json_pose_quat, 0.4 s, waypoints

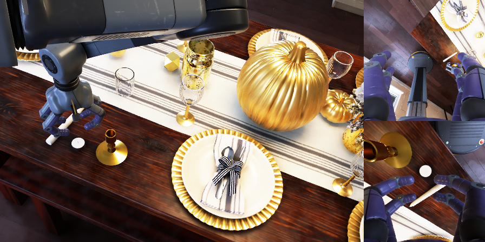R 342 -394 71, 0 0 -100, 0 100 0, 40, tips 22 -30 156, 22 29 156, -22 29 156, -22 -29 156. L 613 -67 569, 0 0 -100, 0 -100 0, 151, tips 22 88 176, 22 -88 176, -22 -88 176, -22 88 176. Camera -281 -338 900, 52 -34 -79, -40 -91 12
{"right": {"position": [0.342, -0.394, 0.071], "rotation": [0.001, 0.000, -1.000, -0.001], "gripper": 0.040, "thumb": [0.022, -0.030, 0.156], "index": [0.022, 0.029, 0.156], "middle": [-0.022, 0.029, 0.156], "ring": [-0.022, -0.029, 0.156]}, "left": {"position": [0.613, -0.067, 0.569], "rotation": [0.000, -1.000, 0.000, 0.000], "gripper": 0.151, "thumb": [0.022, 0.088, 0.176], "index": [0.022, -0.088, 0.176], "middle": [-0.022, -0.088, 0.176], "ring": [-0.022, 0.088, 0.176]}}

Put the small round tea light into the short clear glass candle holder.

{"right": {"position": [0.342, -0.394, 0.054], "rotation": [0.000, 0.000, -1.000, 0.000], "gripper": 0.039, "thumb": [0.022, -0.029, 0.155]}}
